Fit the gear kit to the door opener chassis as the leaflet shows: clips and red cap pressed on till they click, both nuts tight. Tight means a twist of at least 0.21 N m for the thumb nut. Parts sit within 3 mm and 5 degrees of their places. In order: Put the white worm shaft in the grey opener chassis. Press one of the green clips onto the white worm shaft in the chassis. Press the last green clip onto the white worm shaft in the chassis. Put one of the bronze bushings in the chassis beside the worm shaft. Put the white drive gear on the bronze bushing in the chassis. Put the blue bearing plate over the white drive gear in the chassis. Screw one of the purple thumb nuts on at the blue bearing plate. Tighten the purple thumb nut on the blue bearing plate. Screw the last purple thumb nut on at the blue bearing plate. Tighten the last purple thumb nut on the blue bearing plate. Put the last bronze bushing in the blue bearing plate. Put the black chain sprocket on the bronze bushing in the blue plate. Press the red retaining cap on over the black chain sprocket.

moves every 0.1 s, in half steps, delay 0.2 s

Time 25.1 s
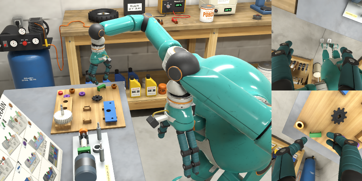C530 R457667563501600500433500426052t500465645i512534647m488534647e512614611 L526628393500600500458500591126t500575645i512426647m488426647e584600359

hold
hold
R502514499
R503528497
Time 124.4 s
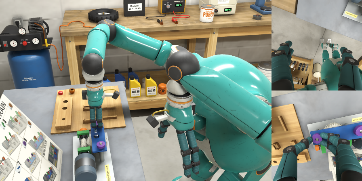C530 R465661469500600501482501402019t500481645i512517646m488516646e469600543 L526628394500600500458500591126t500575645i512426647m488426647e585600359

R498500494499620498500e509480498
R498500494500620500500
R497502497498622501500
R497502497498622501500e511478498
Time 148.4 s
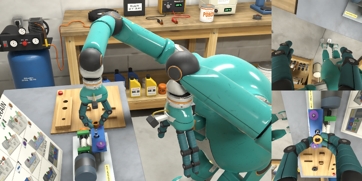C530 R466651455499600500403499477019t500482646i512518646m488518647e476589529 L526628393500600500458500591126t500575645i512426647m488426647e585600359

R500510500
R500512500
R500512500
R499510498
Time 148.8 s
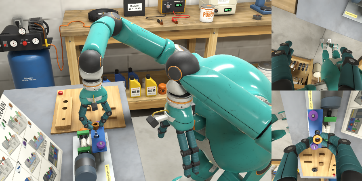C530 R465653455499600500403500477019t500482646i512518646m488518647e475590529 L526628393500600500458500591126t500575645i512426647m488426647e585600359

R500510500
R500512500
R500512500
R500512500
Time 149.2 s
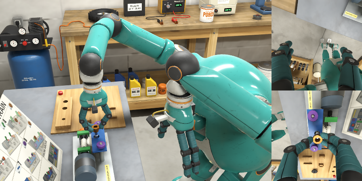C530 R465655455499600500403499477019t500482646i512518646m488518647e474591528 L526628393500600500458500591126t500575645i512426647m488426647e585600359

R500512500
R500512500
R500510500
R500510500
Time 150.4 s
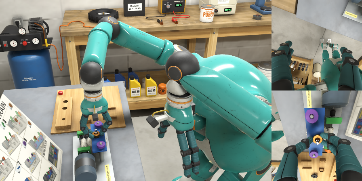C530 R465662454499600500403499477019t500482646i512518646m488518647e473593528 L526628393500600500458500591126t500575645i512426647m488426647e585600359

Rt500504498i500498499m500496499
Rt500499500i500501500m500501500
Rt500498500i500502500m500502500
Rt500498500i500502500m500503500
Ri500502500
Rt500499500
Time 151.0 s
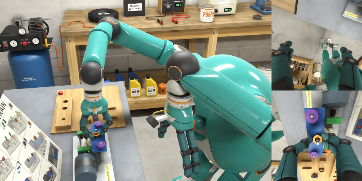C530 R465662454499600500403499477023t500480646i512520646m488520647e473593528 L526628393500600500458500591126t500575645i512426647m488426647e585600359

R500486500i500499500
R500468503
R499448517t500499500i500499500
R496436538t500497500i500502500m500501500
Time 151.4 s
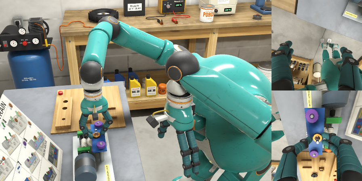C530 R465659455499600500403499477025t500479646i512520646m488522647e473592529 L525628393500600500458500591126t500575645i512426647m488426647e585600359

R490452572500498500500t500489500i500511501m500510500e507480570
R486482601t500484500i500517501m500515500e504492597
R484504616500496497500i500514500e503508611
R482514618500494497500t500492500e507518613
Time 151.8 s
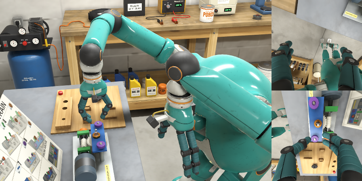C530 R464650466499600500403499476037t500473646i512526647m488527647e475589537 L526628393500600500458500591126t500575645i512426647m488426647e585600359

R482520615502494499500e514522609
R485522615e520526604
R488522613502496499500e526530601
R487522614502494499500e533534598
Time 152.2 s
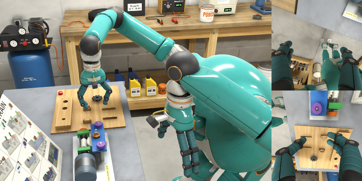C530 R460653491500600500404500473057t500462646i512536646m488536647e476592561 L525628393500600500458500591126t500575645i512426647m488426647e585600359

R487524614502494499500e540536592
R487526611500494500500e543538584
R486530607
R488534603503496500500
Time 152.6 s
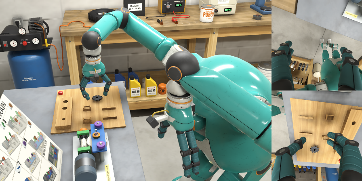C530 R458658515501600500405501469058t500462646i512537646m488536647e484599583 L525628393500600500458500591126t500575645i512426647m488426647e584600359

R490538587
R492538565502498499500
R494536539500498500500
R494532521
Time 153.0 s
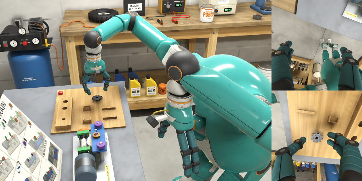C530 R456666536501600500406501467058t500462646i512537646m488536647e494607598 L526628394500600500458500591126t500575645i512426647m488426647e585600359

R497520508
hold
hold
R499516498
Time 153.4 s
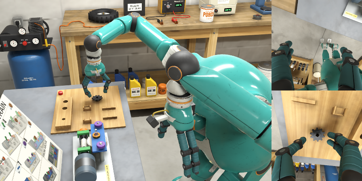C530 R455671540501600500406501466058t500462646i512537646m488536647e497610601 L526628393500600500458500591126t500575645i512426647m488426647e585600359

R499530498500498500500
R500532500
R500524500
R500514500
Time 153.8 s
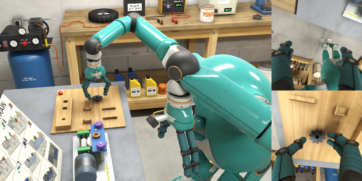C530 R455675540501600500406501465058t500462646i512537646m488536647e496610601 L526628393500600500458500591126t500575645i512426647m488426647e585600359

hold
hold
Rt500504500i500496500m500496500
Rt500505500i500495500m500495500
Rt500505500i500495500m500495500
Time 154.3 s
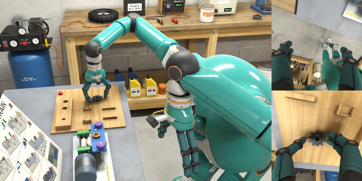C530 R455678540501600500406501465058t500462646i512537646m488536647e496611601 L526628393500600500458500591126t500575645i512426647m488426647e585600359

Rt500505500i500495500m500494500
Rt500505500i500495500m500494500
Rt500506500i500495500m500494500
Rt500501500i500495500m500499500
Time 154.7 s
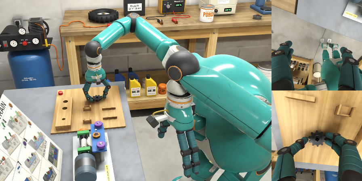C530 R455678540501600500406501465044t500469646i512530647m488529647e496611601 L526628393500600500458500591126t500575645i512426647m488426647e585600359

Rt500503499i500499500m500497499
Rt500507498i500497499m500494498
Rt500511497i500494498m500492498
Rt500511497i500493498m500492498
Rm500491498
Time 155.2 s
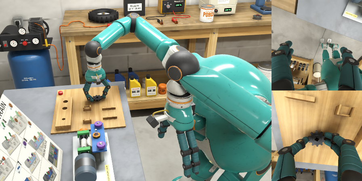C530 R455678540501600500406501465042t500470646i512529647m488528647e496611601 L526628393500600500458500591126t500575645i512426647m488426647e585600359

Ri500493499
hold
hold
R501482492500498500500
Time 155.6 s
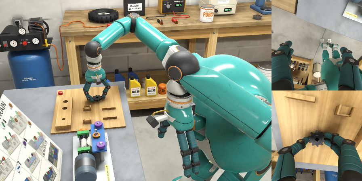C530 R455678540501600500406501465041t500471645i512528646m488528647e496611601 L526628393500600500458500591126t500575645i512426647m488426647e585600359

R503462479
R507448449500494500500
R511446420500490500500
R512446400500486500500e450458432
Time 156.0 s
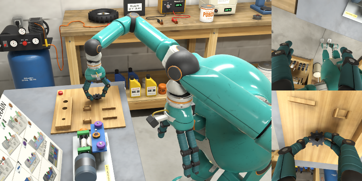C530 R455674538501600500407501464041t500471645i512528647m488528647e495610600 L525628394500600500458500591126t500575645i512426647m488426647e585600359

R514452393500484500500e451454421
R513458386500482500500e453456414
R513462383500480500500e455460404
R513464383498480501500e464462402
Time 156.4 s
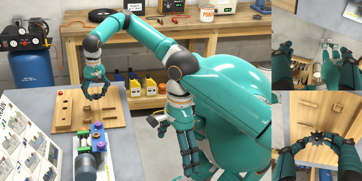C530 R457663518500600500410501455041t500471645i512528647m488528647e486602587 L525628393500600500458500591126t500575645i512426647m488426647e585599359

R515466382498480501500e470468397
R515466382500480500500e475472390
R513466383500480500500e483476394
R513472383498482501500e490480390
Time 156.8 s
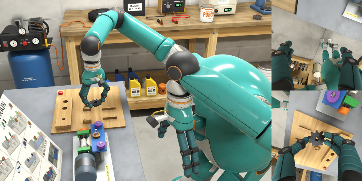C530 R460655493500600501418500443041t500471645i512528647m488528647e477594565 L525628394500600500458500591126t500575645i512426647m488426647e584600359

R516480386498484501500e496488393
R515494400498488501500e500496408
R513506420497492500500
R507518449
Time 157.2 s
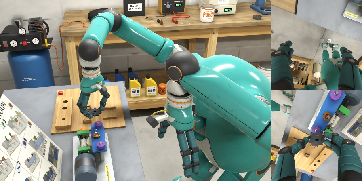C530 R464649465500600501427500431041t500471645i512528647m488528647e474589536 L526628393500600500458500591126t500575645i512426647m488426647e585599359

R504520473
R501516492500500500500
hold
hold
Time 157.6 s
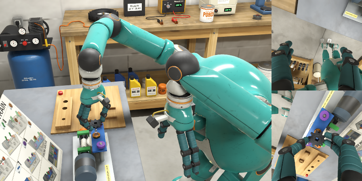C530 R465652455500600500429500430041t500471645i512528647m488528647e474591529 L525628393500600500458500591126t500575645i512426647m488426647e584600359

R500500500
hold
R500502497
R499504496
R500506497
R500508500
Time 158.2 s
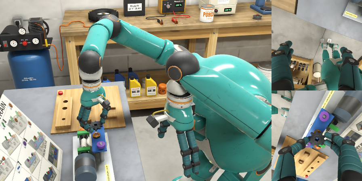C530 R465653455500600500429500429041t500471645i512528647m488528647e474592529 L526628393500600500458500591126t500575645i512426647m488426647e585600359

R500510500
R500512500
R500512500
R500510500
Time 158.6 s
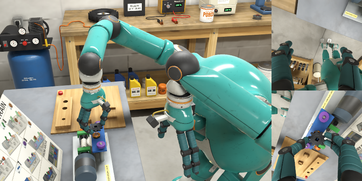C530 R465655454500600500429500429041t500471645i512528647m488528647e473593528 L526628393500600500458500591126t500575645i512426647m488426647e585600359

R500510500
R500512500
R500512500
R500510500
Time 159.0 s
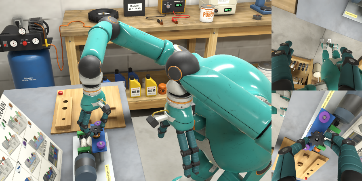C530 R465657454500600500429500429041t500471645i512528647m488528647e473594528 L526628393500600500458500591126t500575645i512426647m488426647e585600359

R500508500
R500506500
R500504500
hold
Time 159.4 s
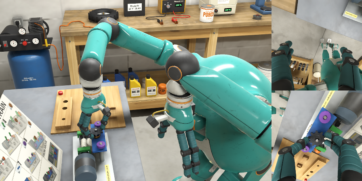C530 R465659454500600500429500429041t500471645i512528647m488528647e472594528 L526628393500600500458500591126t500575645i512426647m488426647e585600359

hold
Rt500508499i500495499m500494499
Rt500503500i500498500m500498500
Rt500499500i500501500m500501500
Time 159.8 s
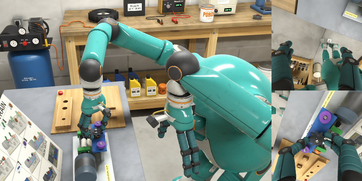C530 R465660454500600500429500429041t500471645i512528647m488528647e472595528 L526628393500600500458500591126t500575645i512426647m488426647e585600359

Rt500498500i500502500m500502500
Rt500497500i500503500m500503500
Rt500497500i500504500m500503500
Ri500503500m500503500
hold
R500498500
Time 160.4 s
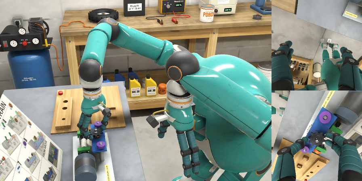C530 R465660454500600500429500429049t500467646i512532647m488532647e472595528 L526628393500600500458500591126t500575645i512426647m488426647e585600359

R502480499
R500462503
R485452526
R466450555t500505500i500496500m500495500
R451468581i500495500e500492574
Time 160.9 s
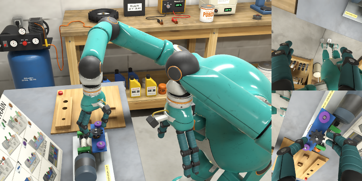C530 R465655455500600500429500429050t500466646i512533647m488533647e473593531 L526628393500600500458500591126t500575645i512426647m488426647e585600359

R443492596t500505500i500495500m500494500e499502582
R441508600t500506500i500495500m500494500e499512585
R443514599t500505500i500495500m500495500e501518581
R444516598t500502500i500499500m500498500e504520578
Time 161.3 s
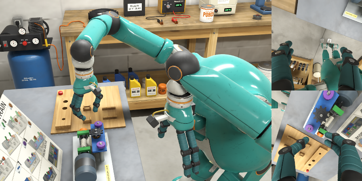C530 R456649470500600500429500429041t500471646i512529647m488528647e473592543 L526628393500600500458500591126t500575645i512426647m488426647e585600359

R444518601t500505499i500496499m500495499e507524576
R443516599t500501500i500498500m500499500e510522567
R441516600i500498500e512520561
R441516598e513520555
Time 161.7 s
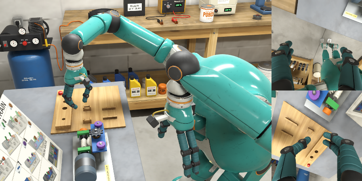C530 R443652492500600500429500429032t500475646i512525647m488524647e474596560 L526628393500600500458500591126t500575645i512426647m488426647e585600359

R443518596e513520549
R443518596e514518544
R444518598e511520538
R445518599e512516532
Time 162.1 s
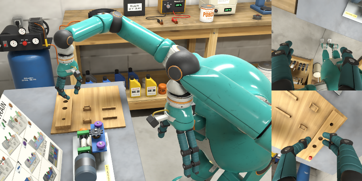C530 R431656513500600500429500429030t500476646i512523646m488523647e476601572 L526628393500600500458500591126t500575645i512426647m488426647e585600359

R445522599
R444524595
R448532590
R458536570
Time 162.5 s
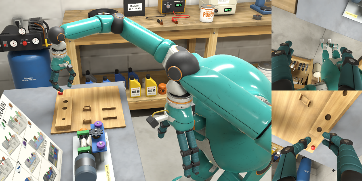C530 R418661537500600500429500429030t500476646i512523646m488523647e479606580 L526628393500600500458500591126t500575645i512426647m488426647e585600359

R469538553
R482534531
R490528516
R497516505
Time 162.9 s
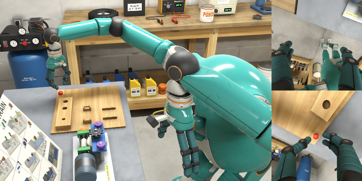C530 R410667550500600500429500429030t500476646i512523646m488523647e478609581 L525628394500600500458500591126t500575645i512426647m488426647e585600359

hold
hold
hold
R503516503
